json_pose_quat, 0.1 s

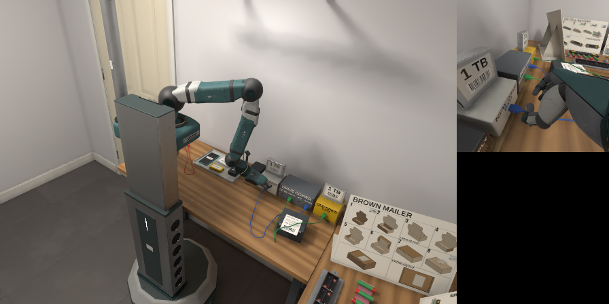R 299 -385 91, 57 -10 -82, -17 -99 1, 12, tips 17 28 106, 18 66 108, 7 43 74. Base. Camera -777 -797 1005, 72 43 -54, 54 -84 6
{"arm": {"position": [0.299, -0.385, 0.091], "rotation": [0.029, 0.950, -0.081, 0.301], "gripper": 0.012, "thumb": [0.017, 0.028, 0.106], "index": [0.018, 0.066, 0.108], "middle": [0.007, 0.043, 0.074]}, "base": [0.000, 0.000, 0.000]}

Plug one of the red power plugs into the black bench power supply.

{"arm": {"middle": [0.007, 0.044, 0.074]}, "base": [-0.002, 0.000, 0.000]}
